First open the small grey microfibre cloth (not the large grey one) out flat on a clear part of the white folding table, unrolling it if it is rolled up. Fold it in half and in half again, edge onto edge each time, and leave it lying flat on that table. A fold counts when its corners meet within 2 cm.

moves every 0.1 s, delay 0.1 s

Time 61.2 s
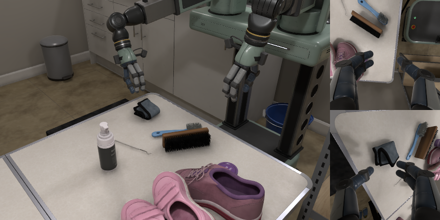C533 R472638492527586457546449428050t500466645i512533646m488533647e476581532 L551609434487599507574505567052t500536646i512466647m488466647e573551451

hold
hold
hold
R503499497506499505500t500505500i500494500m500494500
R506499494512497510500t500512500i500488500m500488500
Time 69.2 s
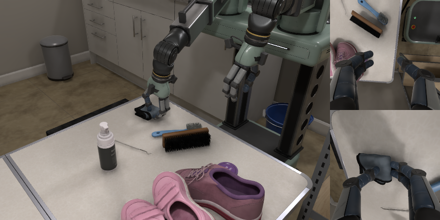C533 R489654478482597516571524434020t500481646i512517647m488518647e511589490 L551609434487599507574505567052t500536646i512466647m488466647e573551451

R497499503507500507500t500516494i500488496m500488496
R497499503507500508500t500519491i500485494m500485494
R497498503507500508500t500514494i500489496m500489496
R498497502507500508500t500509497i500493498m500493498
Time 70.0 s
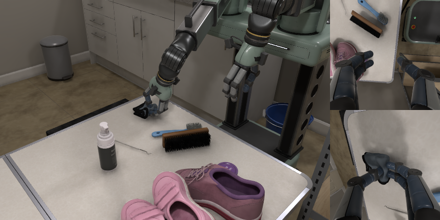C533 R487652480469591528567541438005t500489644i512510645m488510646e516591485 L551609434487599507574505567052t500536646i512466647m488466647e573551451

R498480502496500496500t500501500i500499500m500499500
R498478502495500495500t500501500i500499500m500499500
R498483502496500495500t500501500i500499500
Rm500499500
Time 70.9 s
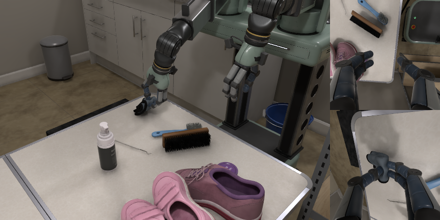C533 R486645481475594523569534436007t500488645i512512647m488511647e513582488 L551609434487599507574505567052t500536646i512466647m488466647e573551451

R493489506491500491500
R490485509488500487500
R489484511486500485500
R490484511486500484500
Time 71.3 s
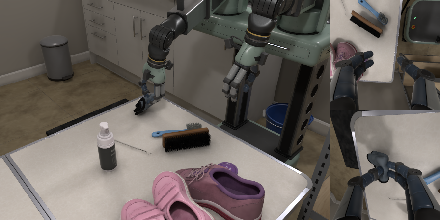C533 R485642482484598515572522434007t500488645i512512647m488511647e509579493 L551609434487599507574505567052t500536646i512466647m488466647e573551451

R490485511486500485500
R493488507490500489500t500501500
R496493504494500494500
hold
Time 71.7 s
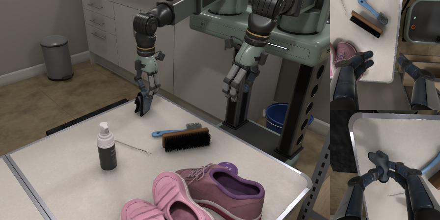C533 R482638485499600501574502432007t500488646i512512647m488511647e499574503 L551609434487599507574505567052t500536646i512466647m488466647e573551451

hold
hold
hold
R504499496495500494500
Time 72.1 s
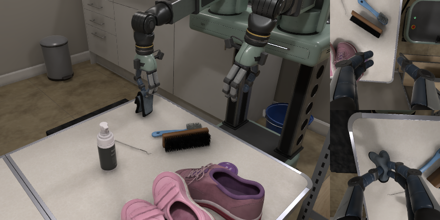C533 R482637485500600500574500432007t500488646i512512647m488511647e498573504 L551609434487599507574505567052t500536646i512466647m488466647e573551451

R508499492489501488500
R510498489485502484500
R511499488483503483500
R510500489486502485500
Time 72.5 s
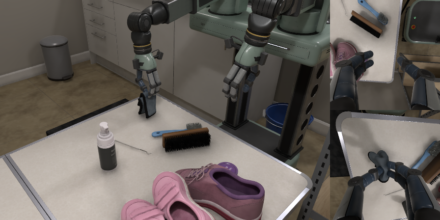C533 R485637482512599489572484432007t500488646i512512647m488511647e495574507 L551609434487599507574505567052t500536646i512466647m488466647e573551451

R508504491490502489500
R505508495497502497500
R502513498504502504500
R500513500510502510500
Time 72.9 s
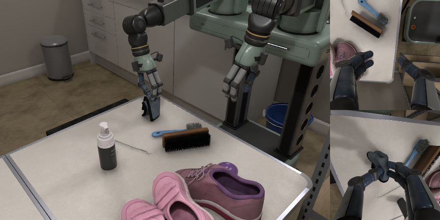C533 R487639479521596479568470433007t500488646i512512647m488511647e491576510 L551609434487599507574505567052t500536646i512466647m488466647e573551451

R499512501513501514500
R499509501516501516500
R499506502517500517500
R499504501518500518500
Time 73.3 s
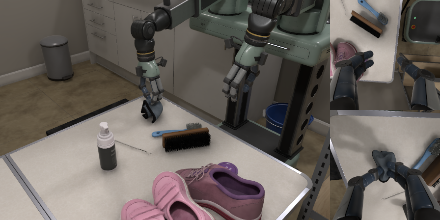C533 R487643480507600493570490429007t500488646i512511647m488511647e497578505 L551609434487599507574505567052t500536646i512466647m488466647e573551451

R499503501519500519500
R499503501519500519500
R499504501517500517500
R498506502513500513500
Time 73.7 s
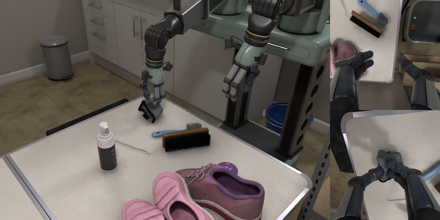C533 R486644481487598514569519430006t500488646i512511647m488511647e506579495 L551609434487599507574505567052t500536646i512466647m488466647e573551451

R497508504
R495510506501500501500
R493513508495500495500
R492515509490500491500
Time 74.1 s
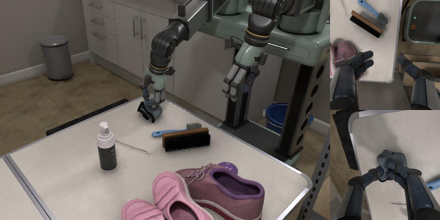C533 R485647482480596521567529432006t500488646i512511647m488511647e510583490 L551609434487599507574505567052t500536646i512466647m488466647e573551451

R492515508489500489500
R494511506491500492500
hold
hold
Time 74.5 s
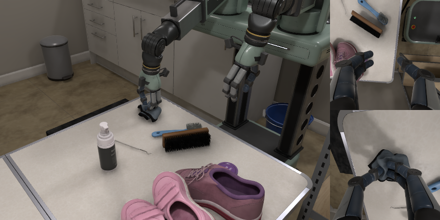C533 R483651484489599511569515430006t500488646i512511647m488511647e503585497 L551609434487599507574505567052t500536646i512466647m488466647e573551451

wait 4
R500500501
R499501501
hold
hold
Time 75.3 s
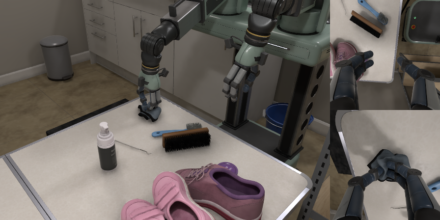C533 R483652484490599510569514429006t500488646i512511647m488510647e503586499 L551609434487599507574505567052t500536646i512466647m488466647e573551451

R500500501
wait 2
R499490501498500497500
R498481502495500495500
R498473502493500493500
